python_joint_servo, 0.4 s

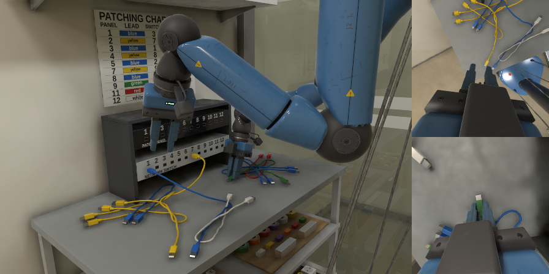R joints -5 25 50 17 -73 -85, 566 -109 19, 2 28 -96, 100 -7 0, 14. L joints 33 -7 136 17 -111 -61, 387 343 263, 39 -7 -92, -56 -81 -17, 24. Torso joints 800. Base. Camera -139 761 437, 67 -70 -24, -73 -69 -4
right.servo_j([-0.091, 0.432, 0.881, 0.294, -1.277, -1.487])
right.gripper.move(0.014)
left.servo_j([0.577, -0.124, 2.368, 0.294, -1.929, -1.066])
left.gripper.move(0.024)
torso.move(0.800)
base.move(0.000, 0.000, 0.000)

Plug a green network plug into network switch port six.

right.servo_j([-0.094, 0.391, 1.052, 0.285, -1.397, -1.437])
right.gripper.move(0.000)
left.servo_j([0.579, -0.125, 2.370, 0.295, -1.929, -1.067])
